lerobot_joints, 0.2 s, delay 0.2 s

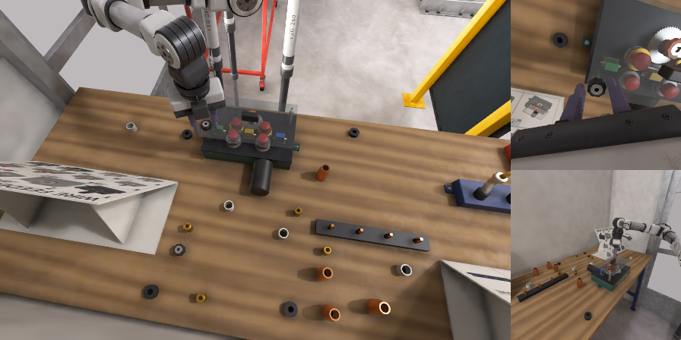R joints 65 97 -76 121 -77 98 -149, 643 -25 120, 1 0 -100, -44 90 0, 35. Torso joints 589. Base. Camera 988 156 609, -44 -7 -90, -16 99 0
{"j1.pos": 64.7, "j2.pos": 97.4, "j3.pos": -75.9, "j4.pos": 120.6, "j5.pos": -76.6, "j6.pos": 98.0, "j7.pos": -148.7, "grip.pos": 32, "t1.pos": 588.7, "forward.pos": 0.0, "left.pos": 0.0, "turn_left.pos": 0.0}

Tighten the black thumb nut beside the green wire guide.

{"j1.pos": 64.7, "j2.pos": 97.3, "j3.pos": -75.9, "j4.pos": 120.5, "j5.pos": -76.7, "j6.pos": 98.0, "j7.pos": -148.9, "grip.pos": 13, "t1.pos": 588.7, "forward.pos": 0.0, "left.pos": 0.1, "turn_left.pos": 0.0}
